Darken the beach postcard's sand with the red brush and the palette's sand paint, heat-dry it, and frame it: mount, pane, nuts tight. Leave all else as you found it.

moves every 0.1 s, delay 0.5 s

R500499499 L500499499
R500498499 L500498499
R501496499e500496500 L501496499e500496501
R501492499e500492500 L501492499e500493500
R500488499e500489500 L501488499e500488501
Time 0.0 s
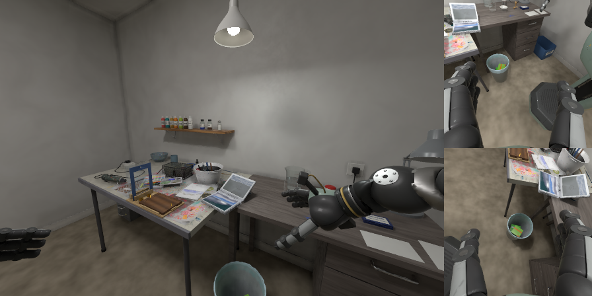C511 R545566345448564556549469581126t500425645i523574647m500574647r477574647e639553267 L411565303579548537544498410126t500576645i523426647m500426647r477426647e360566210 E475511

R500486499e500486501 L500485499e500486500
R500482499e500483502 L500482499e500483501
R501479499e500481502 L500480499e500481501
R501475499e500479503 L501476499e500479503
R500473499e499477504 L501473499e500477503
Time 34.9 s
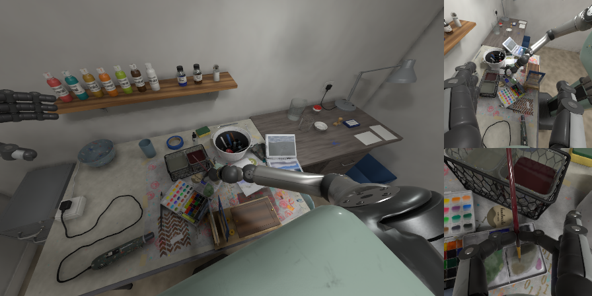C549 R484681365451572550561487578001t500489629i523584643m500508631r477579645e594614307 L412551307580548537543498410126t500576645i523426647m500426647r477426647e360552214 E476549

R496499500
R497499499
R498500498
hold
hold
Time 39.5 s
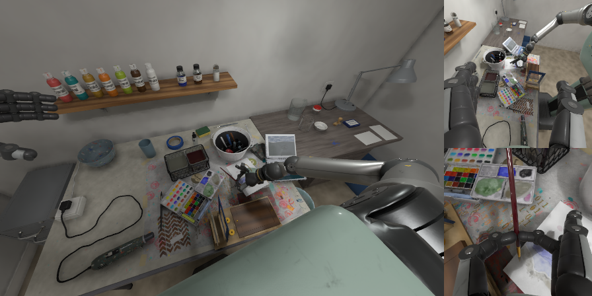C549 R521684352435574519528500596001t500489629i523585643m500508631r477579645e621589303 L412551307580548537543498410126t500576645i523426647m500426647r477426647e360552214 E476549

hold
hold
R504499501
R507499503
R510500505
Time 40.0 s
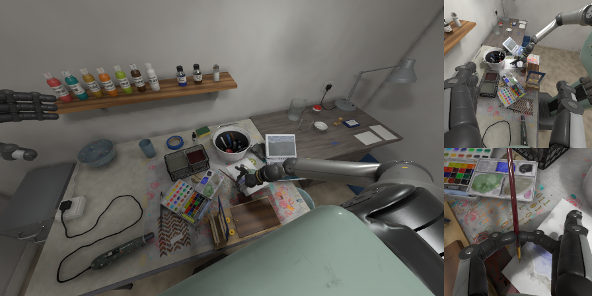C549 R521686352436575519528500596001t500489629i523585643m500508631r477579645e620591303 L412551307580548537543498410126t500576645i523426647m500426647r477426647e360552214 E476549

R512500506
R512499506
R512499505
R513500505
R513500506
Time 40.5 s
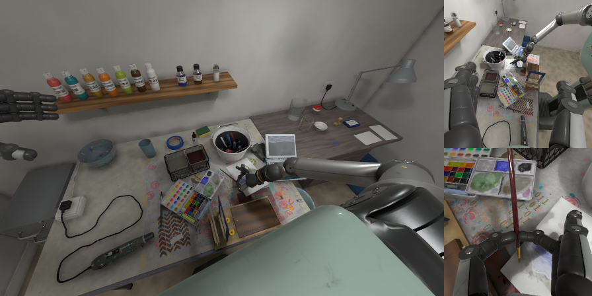C549 R523686353436575519528500596001t500489629i523585643m500508631r477579645e621590303 L412551307580548537543498410126t500576645i523426647m500426647r477426647e360552214 E476549

R512499506
R512500506
R512500505
R512499505
R513500506
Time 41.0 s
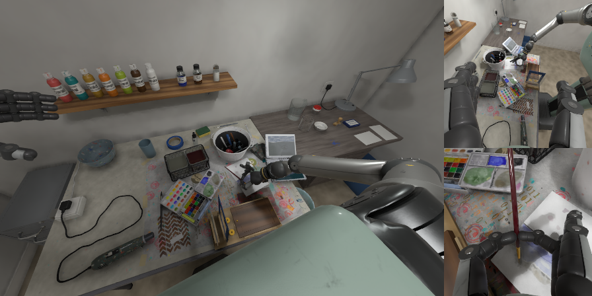C549 R529686356436575519528500596001t500489629i523585643m500508631r477579645e622587303 L412551307580548537543498410126t500576645i523426647m500426647r477426647e360552214 E476549

R513500506
R512499505
R512499505
R512500506
R512500506
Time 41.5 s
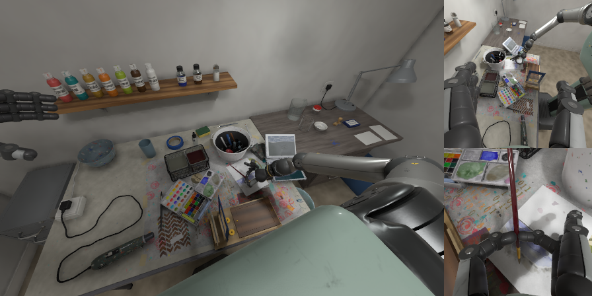C549 R536686360436575519528500596001t500489629i523585643m500508631r477579645e623585303 L412551307580548537543498410126t500576645i523426647m500426647r477426647e360552214 E476549

R512499506
R512499505
R512499504
R509499501
R505500497
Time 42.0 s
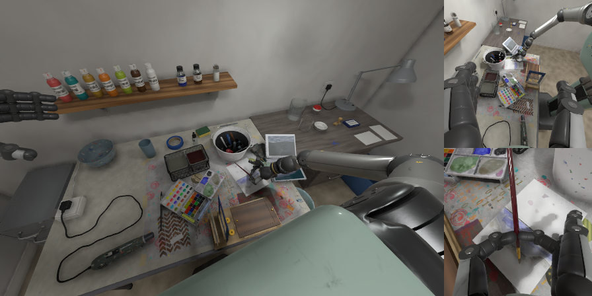C549 R542686364436575519528500596001t500489629i523585643m500508631r477579645e624583303 L412551307580548537543498410126t500576645i523426647m500426647r477426647e360552214 E476549

R500500493e501496501
R495499492
R490498492
R488499492
R488499493
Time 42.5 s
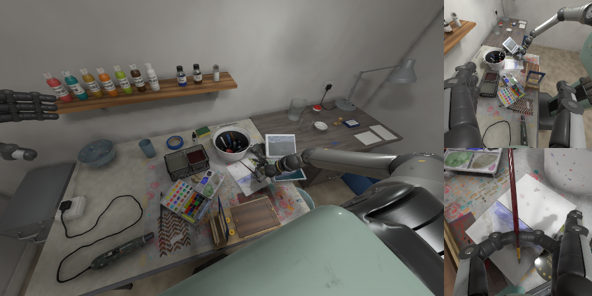C549 R548686366436575519528500596001t500489629i523585643m500508631r477579645e624582302 L412551307580548537543498410126t500576645i523426647m500426647r477426647e360552214 E476549

R488500493
R488500492
R488499492
R488499492
R488499493
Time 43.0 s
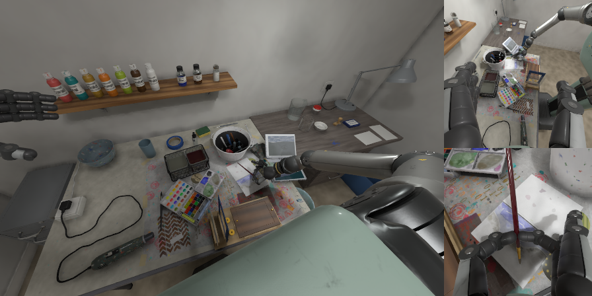C549 R544686363436575519528500596001t500489629i523585643m500508631r477579645e624581303 L412551307580548537543498410126t500576645i523426647m500426647r477426647e360552214 E476549

R488499493
R488499493
R488499492
R488499493
R488499493
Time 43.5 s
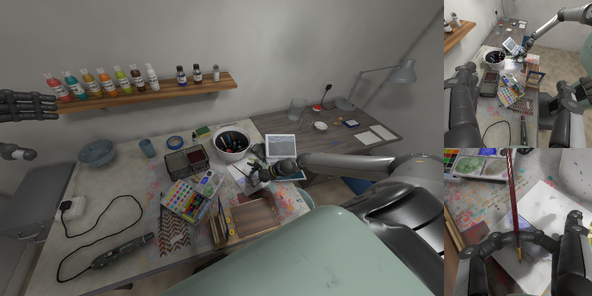C549 R537686359436575519528500596001t500489629i523585642m500508631r477579645e624583302 L412551307580548537543498410126t500576645i523426647m500426647r477426647e360552214 E476549

R488499493
R489499493
R489500492
R488499492
R488498493
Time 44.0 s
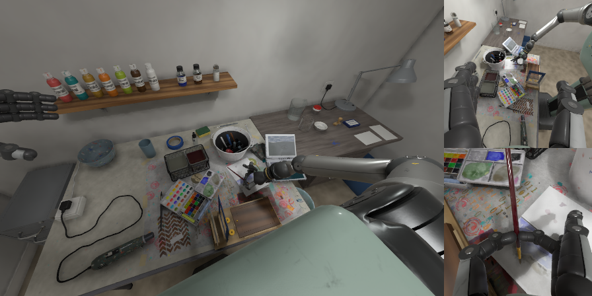C549 R531686356436575519528500596001t500489629i523585642m500508631r477579645e623585302 L412551307580548537543498410126t500576645i523426647m500426647r477426647e360552214 E476549

R490496494
R493488496
R496480498
R498480500
R499484500
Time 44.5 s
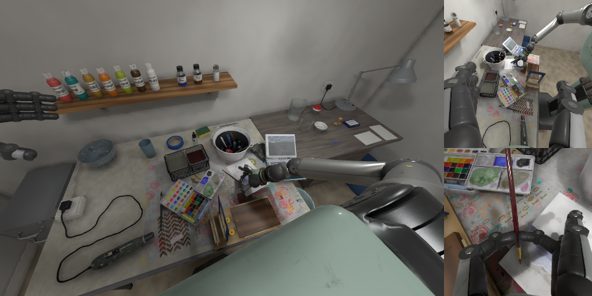C549 R525686352436575519528500596001t500489629i523585642m500508631r477579645e622588302 L412551307580548537543498410126t500576645i523426647m500426647r477426647e360552214 E476549

R500491500
hold
hold
R490495503501503500500
R479491507502506500500
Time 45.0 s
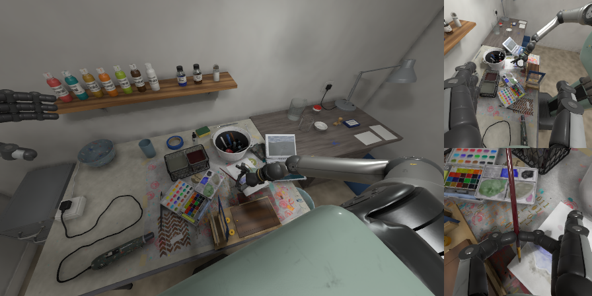C549 R521679351436575519528500596001t500489629i523585642m500508631r477579645e623585303 L412551307580548537543498410126t500576645i523426647m500426647r477426647e360552214 E476549

R469489511503509500500
R462488513504511499500e480524509
R460490514504512499500
R461494515504512499500
R461499515504512499500
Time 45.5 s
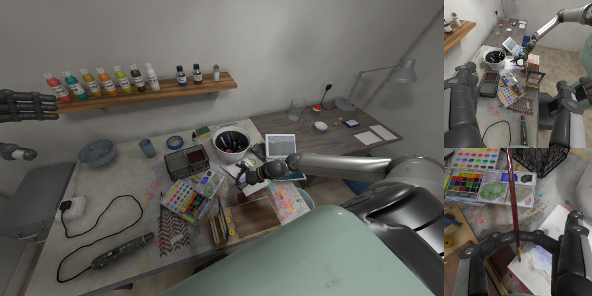C549 R518676352437574521531499595001t500489629i523586642m500508631r477579645e621587304 L412551307580548537543498410126t500576645i523426647m500426647r477426647e360552214 E476549

R461503515504511498500
R465506513504510498500
R472508510503508499500
R485511505502505500500
R496513501
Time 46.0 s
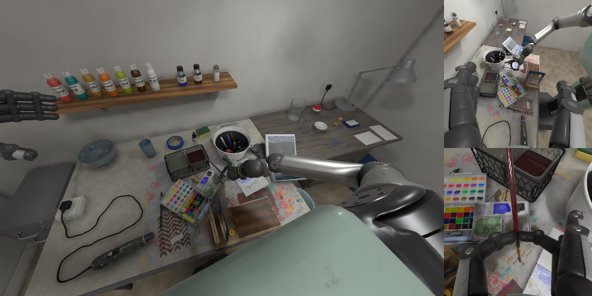C549 R498672360444573538550493587001t500489629i523586642m500508631r477579645e607603307 L412551307580548537543498410126t500576645i523426647m500426647r477426647e360552214 E476549

R501513498
R501511498
R500507498
R499502497
R502500497
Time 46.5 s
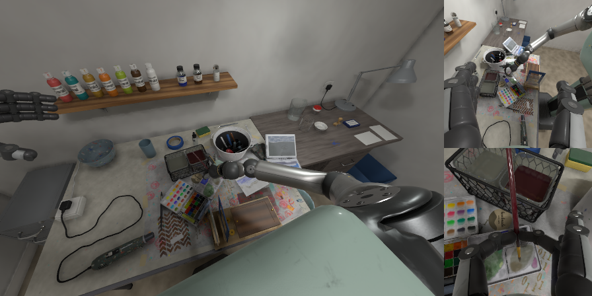C549 R484677366452572549561487578001t500489629i523586642m500508631r477579645e594614308 L412551307580548537543498410126t500576645i523426647m500426647r477426647e361552214 E476549

R504500498e502497503
R505500501
R504499503
R502499504
R499500504
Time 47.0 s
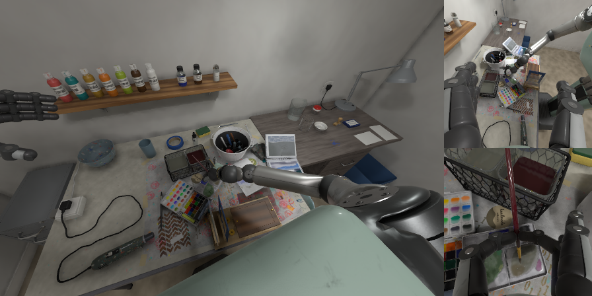C549 R483682365451572549561487578001t500489629i523586642m500508631r477579645e594615306 L412551307580548537543498410126t500576645i523426647m500426647r477426647e360552214 E476549

R497500502
R496500500
R497500498
R498500496
R500499494
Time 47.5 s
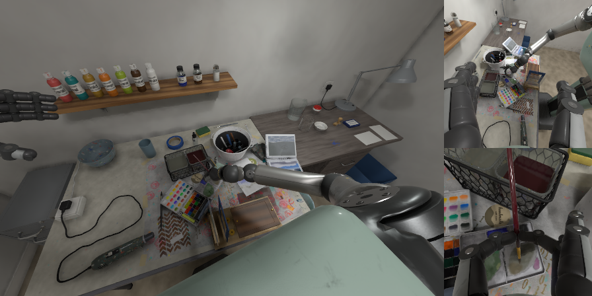C549 R484681366451572549561487578001t500489629i523586642m500508631r477579645e594614308 L412551307580548537543498410126t500576645i523426647m500426647r477426647e360552214 E476549

R503499494
R505500497
R505500499
R504500502
R503500504
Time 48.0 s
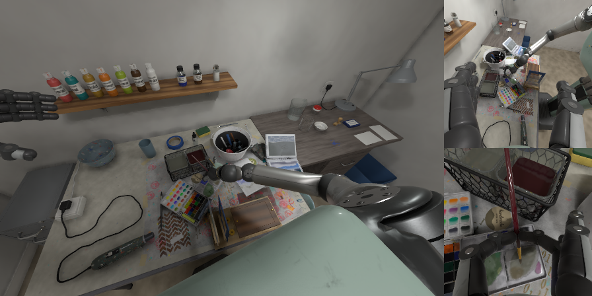C549 R482682366451572550561487578001t500489629i523586642m500508631r477579645e593615307 L412551307580548537543498410126t500576645i523426647m500426647r477426647e360552214 E476549

R501500504
R499499504
R497499502
R497500500
R497500498
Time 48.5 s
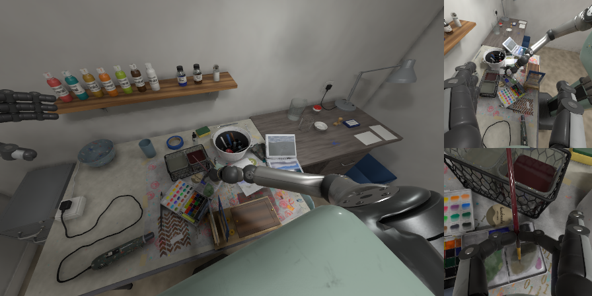C549 R484682365451572549561487578001t500489629i523586642m500508631r477579645e594615307 L412551307580548537543498410126t500576645i523426647m500426647r477426647e360552214 E476549

R498500497
R499499497
hold
hold
hold
